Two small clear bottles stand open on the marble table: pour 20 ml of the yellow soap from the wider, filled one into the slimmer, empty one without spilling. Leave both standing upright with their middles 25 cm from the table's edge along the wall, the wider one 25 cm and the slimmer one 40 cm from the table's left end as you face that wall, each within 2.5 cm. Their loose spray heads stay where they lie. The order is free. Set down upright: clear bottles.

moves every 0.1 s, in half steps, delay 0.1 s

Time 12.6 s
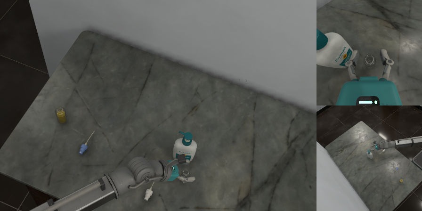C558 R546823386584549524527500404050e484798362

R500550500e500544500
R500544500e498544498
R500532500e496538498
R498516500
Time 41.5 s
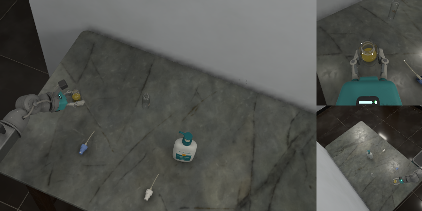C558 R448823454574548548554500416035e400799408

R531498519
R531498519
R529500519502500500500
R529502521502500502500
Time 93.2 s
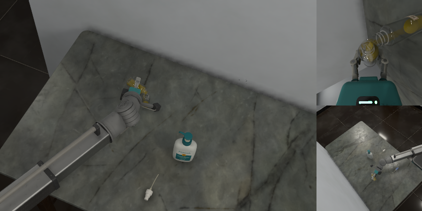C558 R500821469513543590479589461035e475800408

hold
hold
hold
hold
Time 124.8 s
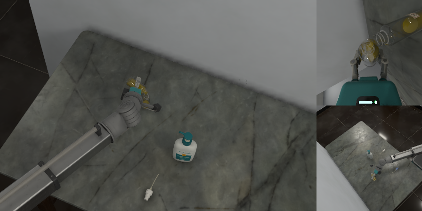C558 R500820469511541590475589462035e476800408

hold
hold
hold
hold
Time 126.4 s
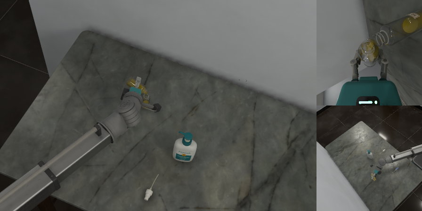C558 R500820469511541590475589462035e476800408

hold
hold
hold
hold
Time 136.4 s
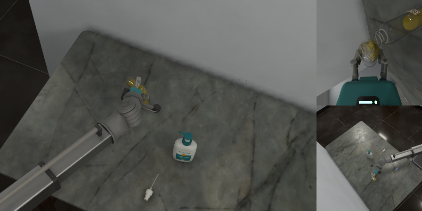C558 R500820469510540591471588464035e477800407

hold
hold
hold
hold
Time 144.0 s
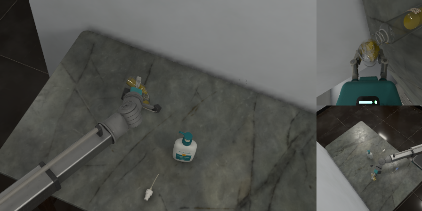C558 R500819469509540591469588465035e477800407

hold
hold
hold
hold
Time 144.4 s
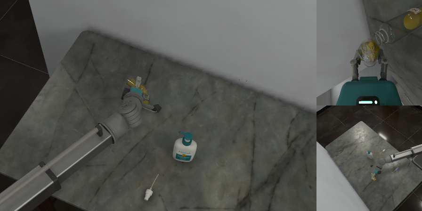C558 R500819469509540591469588465035e477800407

hold
hold
hold
hold
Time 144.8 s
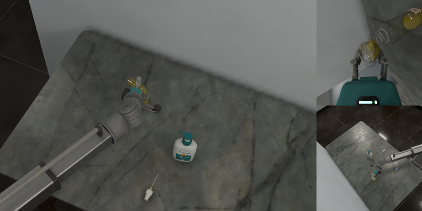C558 R500819469509540591469588465035e477800407

hold
hold
hold
hold
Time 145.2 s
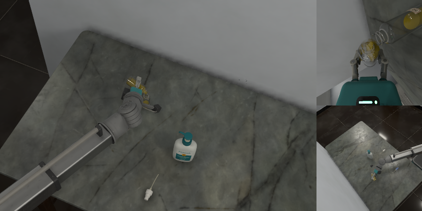C558 R500819469509540591469588465035e477800407

hold
hold
hold
hold
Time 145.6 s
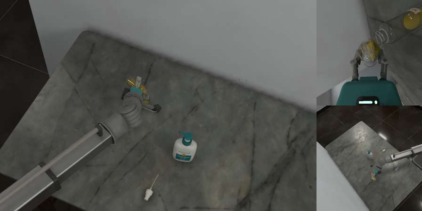C558 R500819469509540591469588465035e477800407

hold
hold
hold
hold
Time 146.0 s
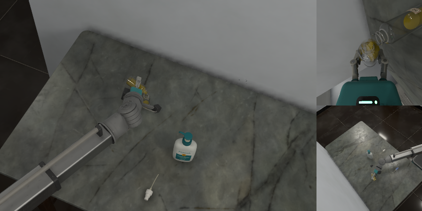C558 R500819469509540591469588465035e477800407

hold
hold
hold
hold
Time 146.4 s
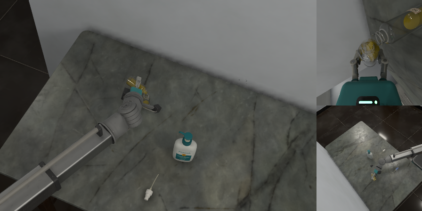C558 R500819469509540591469588465035e477800407

hold
hold
hold
hold
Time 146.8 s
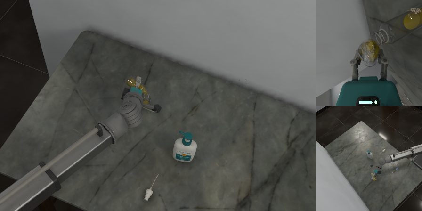C558 R500819469509540591469588465035e477800407

R498500500498500498500
R498502500496500494500
R500502500496500492500
R500502500496500492500
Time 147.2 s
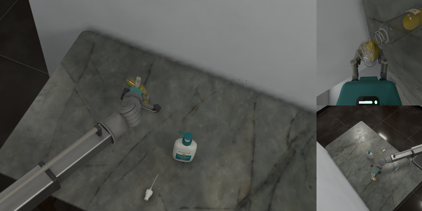C558 R499820469510541591471589463035e477800407

R500500500498500494500
hold
hold
hold
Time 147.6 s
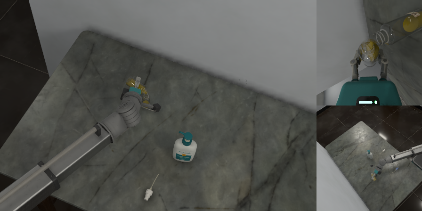C558 R499820469511541590474589463035e476800408

hold
hold
hold
hold
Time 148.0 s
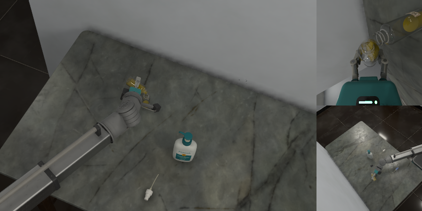C558 R499820469511541590474589463035e476800408

hold
hold
hold
hold
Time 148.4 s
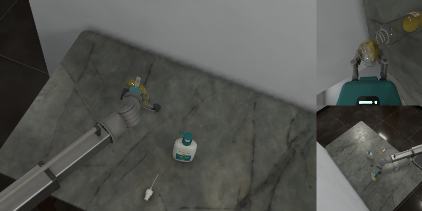C558 R499820469511541590474589463035e476800407

hold
hold
hold
hold
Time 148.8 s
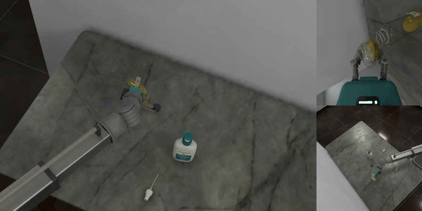C558 R499820469511541590474589463035e476800407

hold
hold
hold
hold
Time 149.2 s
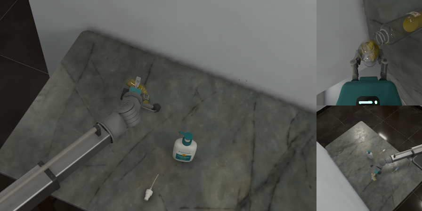C558 R499820469511541590474589463035e476800407

hold
hold
hold
hold
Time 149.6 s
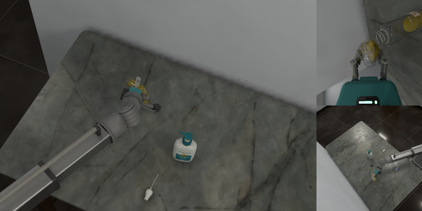C558 R499820469511541590474589463035e476800407

hold
hold
hold
hold
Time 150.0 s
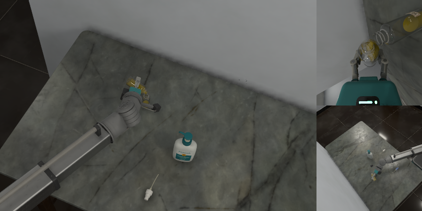C558 R499820469511541590474589463035e476800407

hold
R500500500498500498500
R500502500498500496500
R498502500496500492500
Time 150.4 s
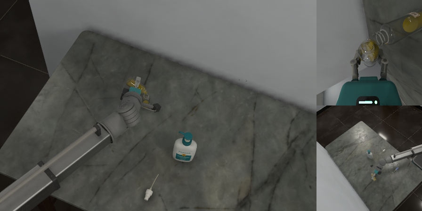C558 R500820469512541590475589462035e476800408

R498502500496500490500
R500504500495500488500
R502504500495500486500
R500504500493498486500
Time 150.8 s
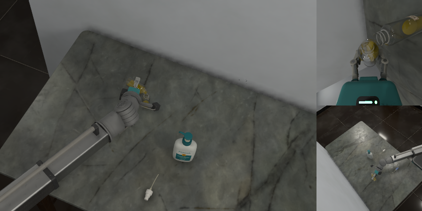C558 R499821469515543589483590459035e474800408

R500506500493498484500
R500506500493500484500
R500506500493500486500
R500502500493500488500
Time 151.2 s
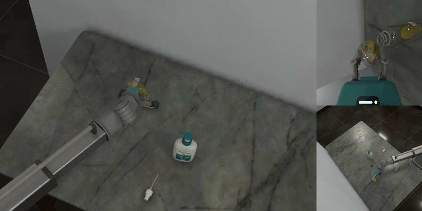C558 R499822469520546587494589455035e472800409

R500502500494500490500
R500502498496500492500
hold
R500502500500500498500
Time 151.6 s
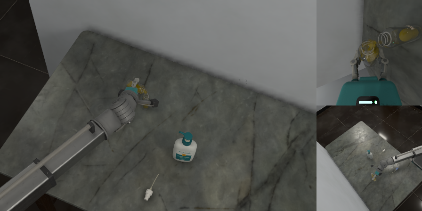C558 R500823469523548585500587451035e471799410

hold
hold
hold
hold
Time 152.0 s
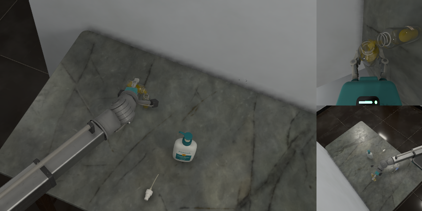C558 R500823469523547585500587451035e471800410

hold
hold
hold
hold
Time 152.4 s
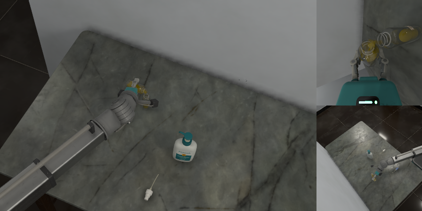C558 R500823469523547585500587451035e471800410

R500498500
hold
hold
hold
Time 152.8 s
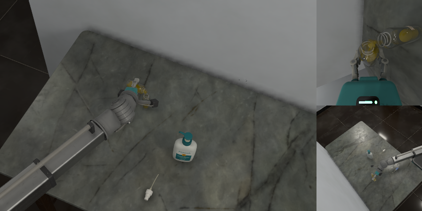C558 R500823469523547585500587451035e471800410

hold
hold
hold
hold
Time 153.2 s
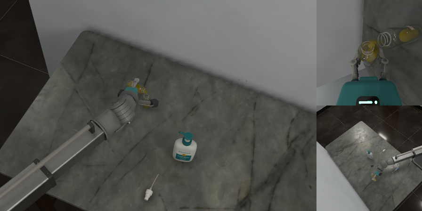C558 R500823469523547585500587451035e471800410

hold
hold
hold
hold
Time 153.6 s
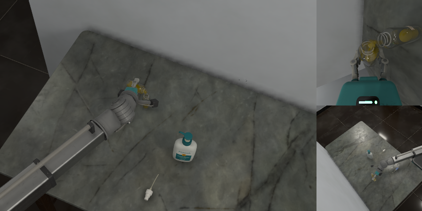C558 R500823469523547585500587451035e471800410

hold
hold
hold
hold
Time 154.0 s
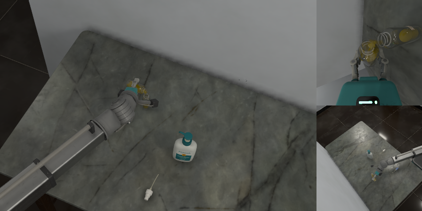C558 R500823469523547585500587451035e471800410

hold
hold
hold
hold
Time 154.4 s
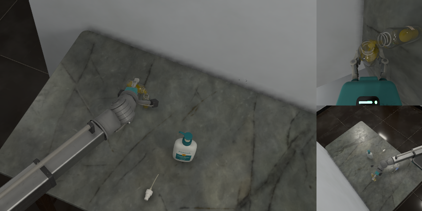C558 R500823469523547585500587451035e471800410

hold
hold
hold
hold
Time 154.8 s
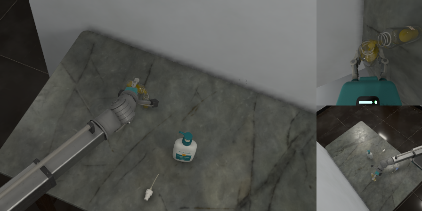C558 R500823469523547585500587451035e471800410

hold
hold
hold
hold
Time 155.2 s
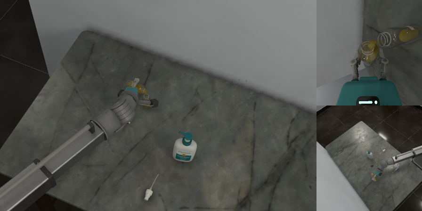C558 R500823469523547585500587451035e471800410

hold
hold
hold
hold
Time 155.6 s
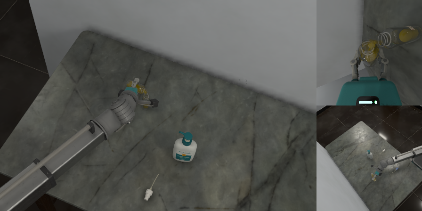C558 R500823469523547585500587451035e471800410

hold
hold
hold
hold
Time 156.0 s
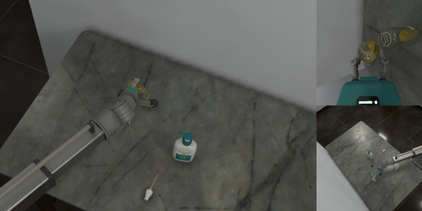C558 R500823469523547585500587451035e471800410

hold
hold
hold
hold
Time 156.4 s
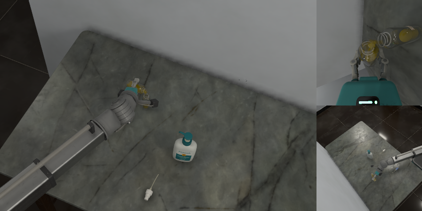C558 R500823469523547585500587451035e471800410

hold
hold
hold
hold
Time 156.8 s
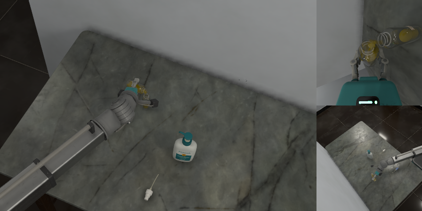C558 R500823469523547585500587451035e471800410

hold
hold
hold
hold
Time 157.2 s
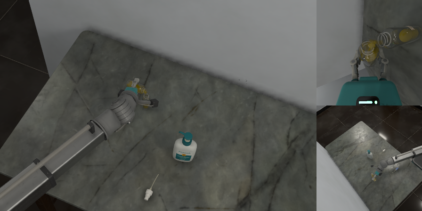C558 R500823469523547585500587451035e471800410

hold
hold
hold
hold
